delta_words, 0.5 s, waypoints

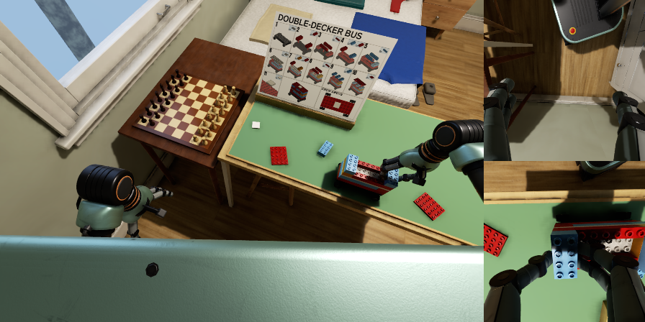R 484 645 280, -2 100 1, -93 -2 36, 25, tips 0 -21 144, 12 22 146, -12 21 146. L -253 620 149, 0 100 0, -38 0 -92, 126, tips 0 75 145, 12 -74 147, -12 -74 147. Base. Camera 771, 0 89 46, 100 0 0

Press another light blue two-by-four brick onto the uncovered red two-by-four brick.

R down 1 tipaway 0 close 12t500499500i500500500m500500500 L right 0 tipaway 0 B500500500
